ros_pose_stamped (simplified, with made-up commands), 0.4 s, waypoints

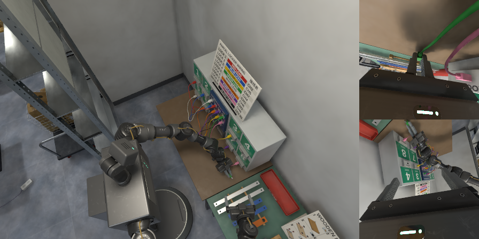R 541 -172 399, 18 80 -57, -98 22 0, 110. L 616 43 26, 24 -62 -74, 93 36 0, 12. Base. Camera 308 -339 1643, 5 50 -86, 96 -26 -10
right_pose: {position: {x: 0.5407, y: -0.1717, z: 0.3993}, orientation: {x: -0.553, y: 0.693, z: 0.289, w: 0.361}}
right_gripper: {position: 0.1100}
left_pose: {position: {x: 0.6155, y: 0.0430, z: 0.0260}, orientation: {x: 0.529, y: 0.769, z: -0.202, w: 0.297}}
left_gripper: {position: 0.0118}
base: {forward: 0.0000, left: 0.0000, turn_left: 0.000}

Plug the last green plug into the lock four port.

right_pose: {position: {x: 0.5404, y: -0.1712, z: 0.3995}, orientation: {x: -0.553, y: 0.693, z: 0.289, w: 0.361}}
left_pose: {position: {x: 0.5926, y: 0.0425, z: 0.1043}, orientation: {x: 0.350, y: 0.807, z: -0.343, w: 0.330}}
left_gripper: {position: 0.0000}
base: {forward: -0.0002, left: 0.0000, turn_left: 0.000}
